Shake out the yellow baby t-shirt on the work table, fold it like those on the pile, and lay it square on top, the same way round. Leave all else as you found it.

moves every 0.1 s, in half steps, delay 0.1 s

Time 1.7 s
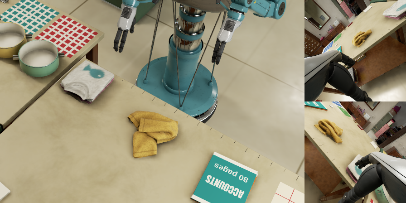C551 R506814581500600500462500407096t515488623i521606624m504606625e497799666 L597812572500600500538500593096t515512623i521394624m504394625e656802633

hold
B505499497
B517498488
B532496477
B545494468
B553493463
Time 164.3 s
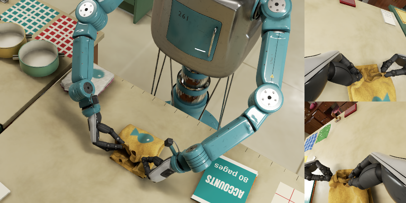C551 R506833471591531474459564435000t513538625i521551626m503550625e475776568 L529833456455547576542436565000t513454623i521454624m503448628e616772478

hold
hold
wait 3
L501500498
hold
hold
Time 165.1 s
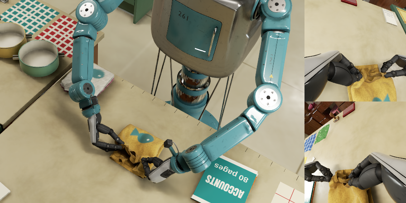C551 R506833471591531473459564435000t513538625i521551626m503550625e475776568 L529833456455547575541436565000t513454623i521454624m503448628e616772478

hold
R498502499 L499500497
R495504497 L501502494
R490506497 L503504488
R486506497 L505506485
R485506499 L503506484
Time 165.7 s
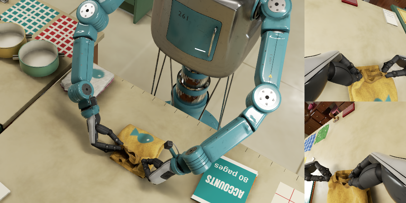C551 R505834471591531473459564435000t513538625i521551626m503550625e476777567 L529834455455547576541436565000t513454623i521454624m503448628e615772479

R489506499 L503506484
R492504498 L502506487
R495502497 L502504492
R496502498 L500502496
hold
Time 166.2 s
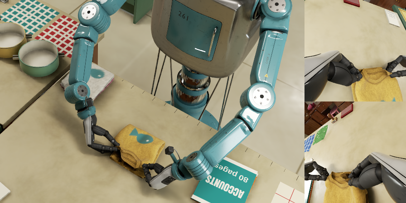C551 R502835470591531473459564435000t513538625i521551626m503550625e478777566 L530835452455547576541436565000t513454623i521454624m503448628e611772479

hold
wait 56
R497500501 L501498498
R496498500t505528487i498484492m502495496 L503498495t505480490i498513493m502510493
R491498500t503508496i500502499m501507499 L504496491t503500498i500496500m501496498
R487498498t502491499i499517501m501515500 L504496491t502518501i501480502m501485499
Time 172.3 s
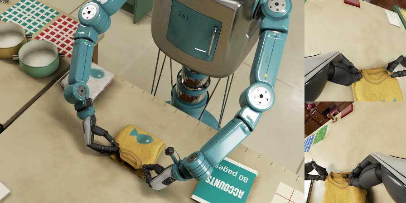C551 R502835470591531473459564435000t514538625i522550626m503550625e478777566 L530835451455547575541436565000t513453623i521453625m503447628e610772479

R481496502t501486500i500518500m500517501 L511496487t502523502i500482501m501485499
R477494507t500483501i499516499m500513501 L518496482t502521502i500485500m501488498
R472494513t500492500i499506499m500506500 L523492480t500509501i499494499m500495499
R471492515i499501500m500501500 L524488483499502502500m500499499
R480490510496494505500 L519488489496506505500
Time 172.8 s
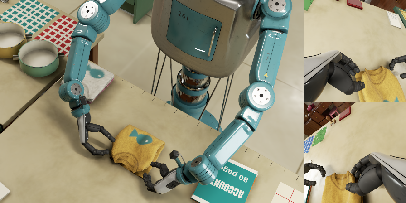C551 R496834471591531473459564435031t515524624i521570625m504570625e477777566 L534834447455547575541436565029t515476624i522432625m504430625e610771479

R491488505489488508500 L513488495490512506500m500501500
R496486505483482512500 L509488500485518508500
R496484509480478515500 L510484503482520509500
R496482509479476516500 L510482503481522511500
R497482510479476516500 L510484503480522513500
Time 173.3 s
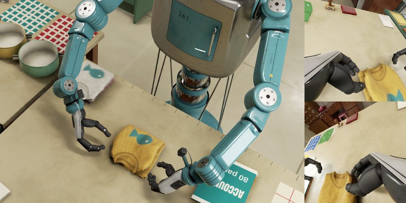C551 R493831474591536481463553424030t515524624i521569625m504569625e475776568 L538830446461553575552445565029t515476625i521432625m504431625e615770478

R498482508479476516500 L508486502480522513500
R498484508479476516500 L507486503480524513500
R500488509479474516500 L505486507480524513500
R501492507480474515500 L505488509480522513500
R505494504480476515500 L505492509481522511500
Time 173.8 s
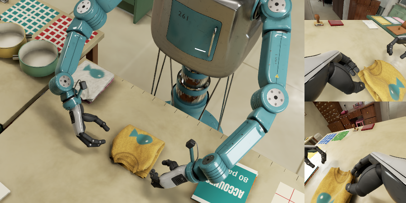C551 R492827476588546491473534410030t515524624i521569625m504569625e474776569 L540827446469561573569462562029t515476625i521432625m504431625e620770477

R505494503479476516500 L505494509481522511500e512496497
R506494505479476516500 L503496508479522512500
R505494504479476516500 L505496509479522512500
R506496505479476516500 L506498510480524513500
R507496503479476516500 L506498512480524513500
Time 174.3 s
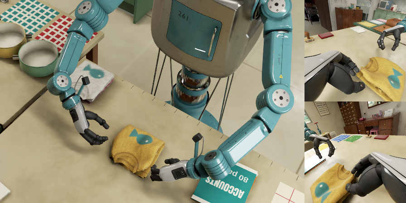C551 R493826478582558500492513401030t515524624i521569625m504569625e475775567 L541825448476572566584481552029t515476625i521432625m504431625e624770477

R509498504479476516500 L504496511481522511500
R508498506479476516500 L504498511481522511500
R508498506481476517500 L503498512480522513500
R508496506481476517500e498492495 L502498514480522513500
R510496507479476516500e494494495 L502496514481522511500
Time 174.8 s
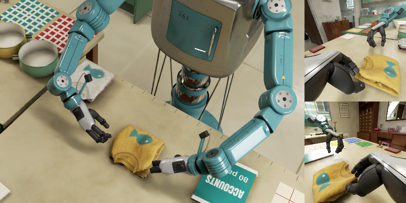C551 R495826480570572505516492402030t515524624i521569625m504569625e476775565 L543825451481581555595500533029t515476625i521432625m504431625e626772478

R509496509479476516500 L501496516481522511500
R509496509479476516500 L501498516479524512500
R510496507479474516500 L501498516479524512500
R512498508480476515500 L500500518481522511500
R513498506479476516500 L498498519481522511500
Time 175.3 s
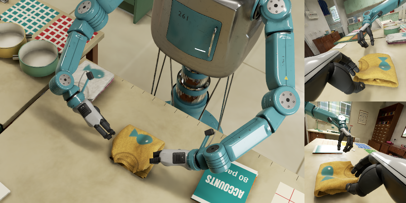C551 R497826482557582504539477411030t515524624i521569625m504569625e475774566 L543825455482589543598515511029t515476625i521432625m504431625e629773478

R514498509479476516500 L498496519480522513500
R514498509479476516500 L498496519480522513500
R514500509481476517500 L498500521481522511500
R512500508481476517500 L497500521481524511500
R514500509479476516500 L498500519480524513500e506500501
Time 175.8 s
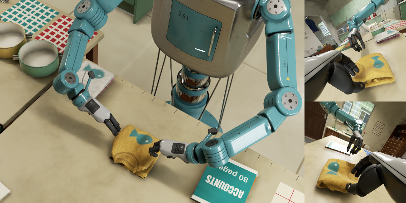C551 R499825483545589499559470426030t515524624i521569625m504569625e474775567 L542824459480593531596524490029t515476625i521432625m504431625e632775480

R516498508480476515500 L498498521480522513500
R518498509480474515500 L500498522479522512500
R517500506480476515500 L498498523481522511500
R513500504483482512500 L498500519485518508500
R510498503488488510500e492494503 L498500513490512506500
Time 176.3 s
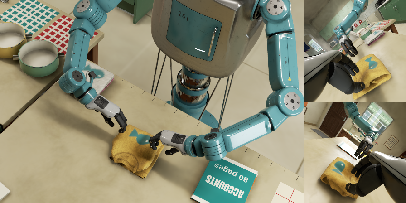C551 R504825485531594489580467450030t515524624i521569625m504569625e474776569 L542824464474595517588530463029t515476625i521432625m504431625e634776480

R505498503495492506500 L499500506496506505500
hold
L500500500500500500500
hold
hold
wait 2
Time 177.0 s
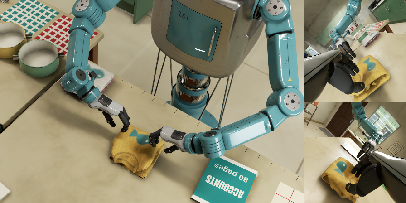C551 R505825486528595486585469457030t515524624i521569625m504569625e473775569 L541824466472595514584531456029t515476625i521432625m504431625e634776481

R501500498
hold
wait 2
R496500498504506495500t500499500i500501500m500501500 L501500494504494497500i500498500m500499500
R491500496511514492500 L502502487510488494500
R487500494517520488500 L502502483516484490500i500499500
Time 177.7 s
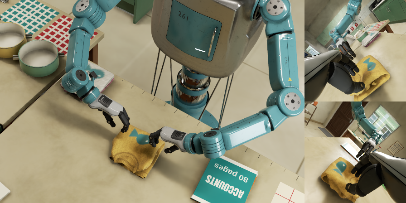C551 R504825485528595486584468455030t515524624i521569625m504569625e473775569 L541824466473595515585531458029t515476625i521431625m504431625e634776480

R484502492519522485500 L502502481519480489500
R483502494521524484500 L502502479520478487500
R485502495521524484500 L503502479520478487500
R486500493521524484500 L502500481520478490500
R486502493521524484500 L502500483520476490500
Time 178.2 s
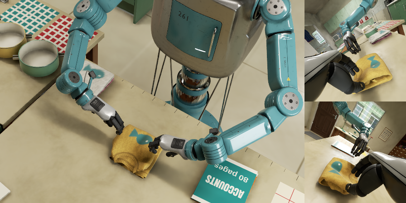C551 R501825484538592495570468436032t515524624i521570625m504570625e474775568 L542824461478594525593528477030t515476625i521430625m504430625e632775480

R486502493521524484500 L500500482520476487500
R486502493521524484500 L500500482520478487500
R487502494521524484500 L500502482520478487500
R489502495521526484500 L499504484520478487500
R489504495521526484500 L499504484519478489500
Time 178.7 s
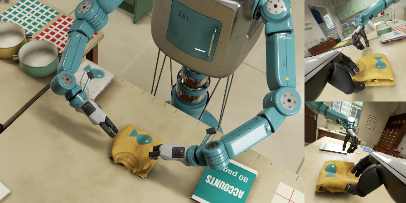C551 R498825483553585504547475415032t515524624i521570625m504570625e475775566 L543825457482590540598518504030t515476625i521430625m504430625e630774479

R487504496521524484500 L499502484519476489500
R487504494519524483500 L499504484520476487500
R489504495519524485500 L499504484520478487500e489490495
R491504496520524485500 L498504486520478490500e489490495
R492504494521524484500 L497502488520478490500
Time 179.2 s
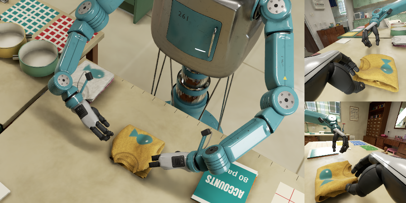C551 R495826481566575505523487404032t515524624i521570625m504570625e475775566 L542825453482584552596505526030t515476625i521430625m504430625e627773478

R493504492521524484500 L501504489520478487500
R492506494521524484500 L501504489520478487500
R491504496521524484500 L498504490520476487500
R493504497521524484500e489496508 L495504491520476487500
R495504497521524484500e488496510 L496504489519478489500
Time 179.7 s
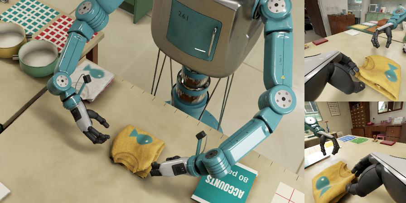C551 R494827480578563503501505400032t515524624i521570625m504570625e475776567 L542826451478575563588488545030t515476625i521430625m504430625e625771477

R493504497521524484500 L496504489519478489500
R495506496521524484500 L498504490520478487500
R497508496521526484500 L497506492520478487500
R499510497521524484500 L496510494519478489500
R499512497520524485500 L495512496519478489500
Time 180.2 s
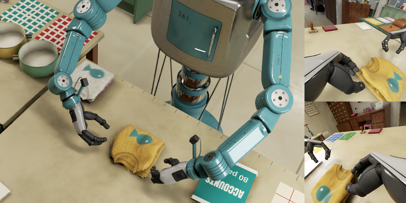C551 R493827478586550496481526405032t515524624i521570625m504570625e473776569 L541827448472565570575469558030t515476625i521430625m504430625e622770477

R500514496520524485500 L495514496521476488500
R500516496521524484500 L495516497521476488500
R500518496521524484500 L494518499520478487500
R501520498521524484500 L493520497520478487500
R501520498521524484500 L492520498519478489500
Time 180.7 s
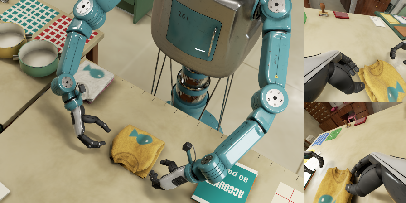C551 R493831477591539485466547418032t515524624i521570625m504570625e473777570 L539830448463555575558450565030t515476625i521430625m504430625e619771477

R502520496520524485500 L494520499519478489500
R504518497517520488500 L496516500516482490500
R503512499511514492500 L497510501510488494500
R500506500504506495500 L497506501504494497500
hold
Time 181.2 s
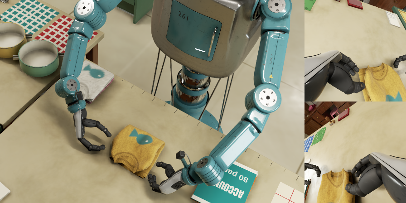C551 R493835476591531474459563434032t515524624i521570625m504570625e473778571 L537834447455547576542436565030t515476625i521430625m504430625e615772478

L500500500
hold
hold
R501496498499498506500 L500502500
R503492495499494515500 L498502499
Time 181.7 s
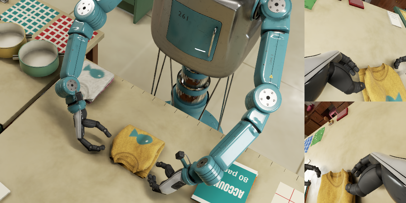C551 R493835476591531473459564435032t515524624i521570625m504570625e474778571 L537834447455547576541436565030t515476625i521430625m504430625e615772479

R504488491497492525500 L498502499
R505486489495490529500e483468494 L497504501
R507490490494490530500 L496504503
R510492489496490531500 L495506502
R512494490496488531500 L495506502
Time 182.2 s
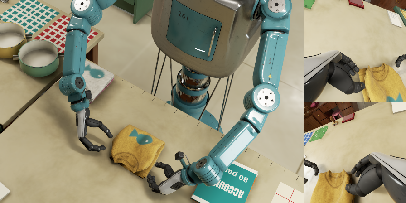C551 R494833474585549478452552430032t515524624i521570625m504570625e470772570 L537835448455547576541436565030t515476625i521430625m504430625e614772479

R513492491496488531500 L494504504
R515494492494488530500 L493504505
R516496490494490530500 L491504505
R519500489496490531500 L488504506
R521502488496490531500e510466469 L488502506
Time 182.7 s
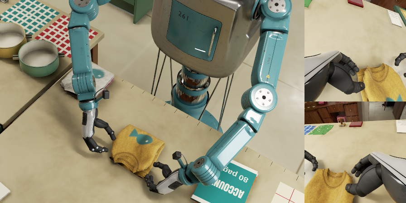C551 R497833472569570483447534423032t515524624i521570625m504570625e469763566 L535837449455547576541436565030t515476625i521430625m504430625e612773480

R520506490496488531500e512472470 L488502507
R520508492495490529500e513484477 L488502507
R514518494498494519500 L485502508
R511524496 L482500509
R505526498 L484502510
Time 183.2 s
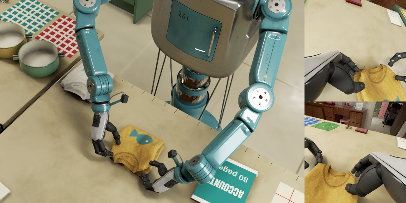C551 R502835469551585485447518417032t515524624i521570625m504570625e472758559 L532837450455547576541436565030t515476625i521430625m504430625e610773480

R503518499 L489502508
R503510499 L496500505
hold
hold
hold
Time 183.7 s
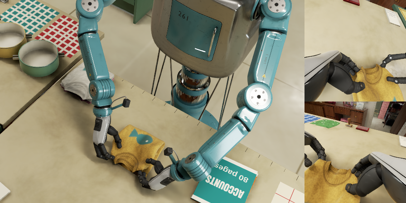C551 R503840469551585486447518417032t515524624i521570625m504570625e474761559 L529837452455547576541436565030t515476625i521430625m504430625e609774481

R501500503t500504501i500495500m500495500 L497500501t500494500i500504500m500505500
L496500503
R501500503t500504500i500495500m500495500 L496500505t500494500i500504500m500505500
R501502503t500506500i500495500m500495500 L498500504t500495500i500504500m500505500
R502500505i500495500m500495500 L496500503t500495500i500504500m500505500
Rt500505500i500494500m500495500 Lt500495500i500504500m500505500
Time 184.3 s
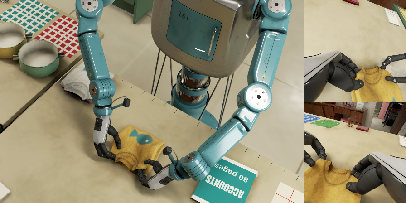C551 R503840470551585486447518417021t515528625i521564626m504564626e474761559 L528837453455547576541436565018t515469625i521435625m504437625e609774481

R501500503t500505500i500494500m500494500 L497498501t500495500i500505500m500505500
R501502503t500505500i500494500m500494500 Lt500495500i500505500m500505500
R502502505t500505500i500494500m500494500 Lt500495500i500505500m500505500
R502502505t500506500i500494500m500494500 Lt500494500i500505500m500505500
Rt499506499i500493499m500494499 Lt500493500i500505500m500505500
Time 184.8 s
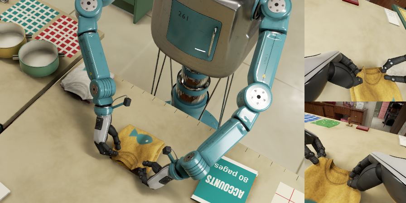C551 R503840470551585486447518417006t516535625i521556626m504556626e473761560 L528837453455547576541436565004t515462625i521441625m504444625e609774481

Rt499506499i500493498m500494499 Lt500493499i500506500m500506500
Rt500506499m500494499 Li500507499m500507499
Rt500506500 Lt500497498i500508498
Rt500506500 Lt501493498i500505498m500504498
Rt500507499 Lt501487496i499506497m501504497
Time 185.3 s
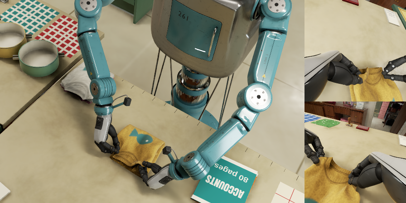C551 R503840471551585486447518417000t515540625i521550626m504548626e473762560 L528837453455547576541436565000t515462626i522447626m504449627e609774481

Rt501506497m500498499 Lt501483495i499508497m501505497
R500498500t501513495i499491496m500496498 Lt501482494i499510496
R502490501t502522491i498484493m501493496 L499492502t503473489i498517493m501510495
R504480502t504532485i497478489m501490494 L500484504t504462482i497523489m501513492e516488490
R503470504t505534483i497476488m501490494 L505472504e528482484
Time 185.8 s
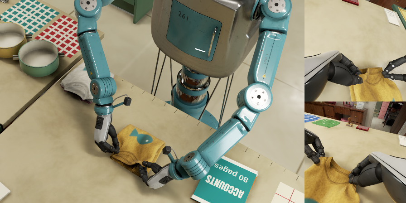C551 R504839471551585486447518417000t514544625i521551625m504546625e472761560 L528836453455547576541436565000t515461626i522447626m505448627e609774481

R505462504t505532484 L506466505e532484484
R504458506t504532484 L508462506i497524488m503511494
R504460506 L507464508
R500466504 L506472505
R500478504 L505480504
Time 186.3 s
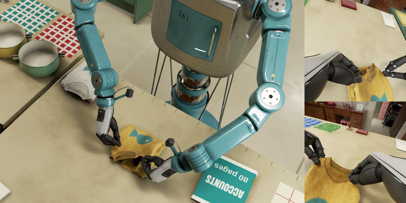C551 R505830472551585486447518417000t515547624i522551626m504545625e469756562 L529828455454547575541436565000t514459625i522446626m502451625e618769477

R499488502t501497500i499499499m500505500
L500496500
Rm500504501
Rt502521491i498483493m500496498
Rt504529485i498478490m500492496
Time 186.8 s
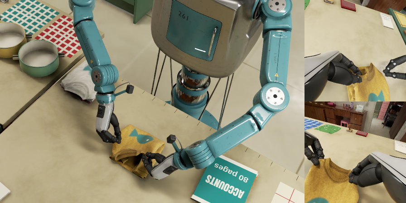C551 R505826473551585486447518417000t515544624i521553626m504548624e467754563 L530825455455547576541436565000t514459625i522446626m502451625e620768476

Rt503524488i498481491m500494496
Rt503514494i499487495m501498499
Rt503512495
Rt503515494i498486494m501497499
Rt502514494i498486494
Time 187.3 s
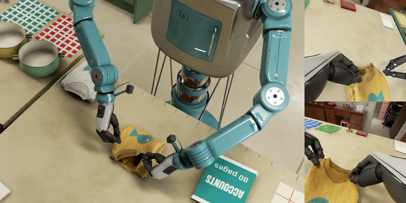C551 R505827473551585486447518417000t515547623i522552626m504548624e467754563 L530825455455547576541436565000t514459625i522446626m502451625e619768476

Rt502513494i498487494m500497498
Rt502512495i497489496m500498499
Rt502514494i496488495m501497498
Rt502515493
Rt502511496i499488495m500498499
Rt503515494i499486494m500497499
Rt503516493i498485494m500496498
Rt502514494i498487494m500497498
Rt502512495i498488495m500498498
Rt502511495i499488495m501498499
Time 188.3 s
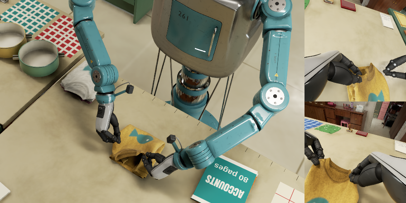C551 R505827473551585486447518417000t514547623i522552626m504547624e467754563 L530825455455547576541436565000t514459625i522446626m502451625e619768476

Rt503516493i498486494m501497498
Rt503518492i498483493m501495498
Rt503519491i498483492m500495497
Rt502516493i495486494m500496498
Rt502512495i495492496m500496498
Rt504514494i499489495
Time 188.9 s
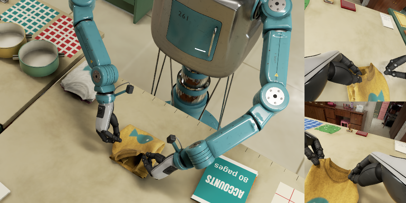C551 R505827473551585486447518417000t513550622i521549625m504549624e467754563 L530825455455547576541436565000t514459625i522446626m502451625e619768476

Rt505512495
Ri498490496
Rt503510495i497491496
Rt503509496m501496498
Rt504508496i499491496
Rt504512495i498490496m501495498
Rt504513494i498489495m501495497
Ri498489495
Rt503509496i499491496m501496498
Rt504513494i498489495m501494497
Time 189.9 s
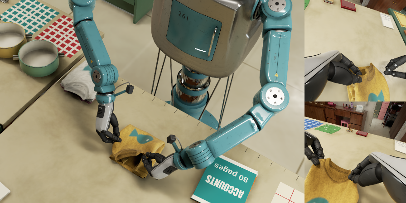C551 R505827473551585486447518417000t513550622i522548625m504549624e467754563 L530825455455547576541436565000t514459625i522446626m502451625e619768476

Rt504514493i498488494
hold
Rt503514493i496490495
Rt503516492m501493497
Rt503517491i495491495m501493496
Rt502516492
Rt502516492m500493496
Rt503519490i494489495m500492496
Rt503518490
